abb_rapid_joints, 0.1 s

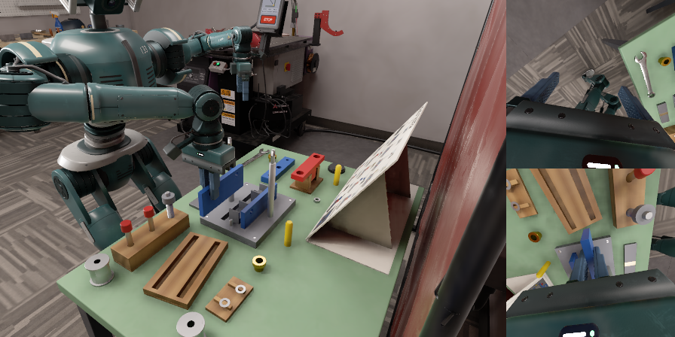R joints 99 29 -102 90 -82 82 -30, 495 -116 124, 0 0 -100, -100 0 0, 12. L joints 94 117 -78 136 -80 102 -114, 210 430 181, 0 0 -100, 71 -71 0, 110. Torso joints 354. Base. Camera 897 -572 522, -47 74 -49, 84 54 1
T_ROB_R: MoveAbsJ [99.2,29.1,-102.2,90.2,-82.1,82.5,-30.5], vmax, fine, tool0;
T_ROB_R: g_MoveTo 11.9;
T_ROB_L: MoveAbsJ [94.2,116.6,-78.5,136.4,-80.0,101.7,-114.3], vmax, fine, tool0;
T_ROB_L: g_MoveTo 110.0;
Set_torso [354.3];
Set_base [0.0,0.0,0.0];

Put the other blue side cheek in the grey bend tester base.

T_ROB_R: MoveAbsJ [98.7,25.2,-101.4,88.3,-81.8,82.5,-28.5], vmax, fine, tool0;
T_ROB_R: g_MoveTo 0.2;
T_ROB_L: MoveAbsJ [94.2,116.7,-78.5,136.4,-80.0,101.6,-114.4], vmax, fine, tool0;
Set_base [-0.1,0.0,0.0];
